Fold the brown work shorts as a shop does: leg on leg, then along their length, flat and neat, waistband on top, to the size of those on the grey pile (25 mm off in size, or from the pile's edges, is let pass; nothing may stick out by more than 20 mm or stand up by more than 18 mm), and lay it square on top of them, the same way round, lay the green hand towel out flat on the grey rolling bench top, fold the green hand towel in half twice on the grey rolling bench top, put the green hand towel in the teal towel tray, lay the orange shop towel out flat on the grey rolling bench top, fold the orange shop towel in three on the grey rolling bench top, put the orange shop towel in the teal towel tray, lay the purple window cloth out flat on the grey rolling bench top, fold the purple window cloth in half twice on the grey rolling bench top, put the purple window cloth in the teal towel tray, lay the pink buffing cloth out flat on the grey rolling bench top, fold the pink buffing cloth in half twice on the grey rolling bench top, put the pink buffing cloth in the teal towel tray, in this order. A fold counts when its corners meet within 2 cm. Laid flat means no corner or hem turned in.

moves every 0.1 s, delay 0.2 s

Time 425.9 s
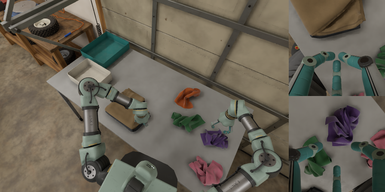C557 R621741353500600500455500411067t500459647i536521647m464521647e622672282 L500749364506599513541486590010t500512646i511494647m489493647e434658363

R498499503500498500500t500505500i496497500m505497500 L509498497502506500500t500511500i509495500m491495499
R497500505500496500500t500505500i496497500 L516499495504510499500t500519500i516491500m484491500
R497502507500495500500t500505500i495497500m505497500 L521500494506512499500t500518500i516491500m484491500
R496504510500494500500t500505500i495497500m504498500 L527501494507515499500
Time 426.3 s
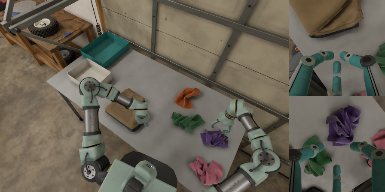C557 R620741354500600500457500410059t500463647i533519647m468518647e621672284 L502749363507599515547484587027t500522647i518490646m482490646e437657363

R496506511500494500500t500503499i497498499m504498499 L531501495507517499500
R494507512500494500500t500506499i492496498m509495498 L533503495508518499500
R494508513500494499500t500501500i499500500m501500500 L533503495508519499500
R494509513500493499500i500500501 L534504494508519499500
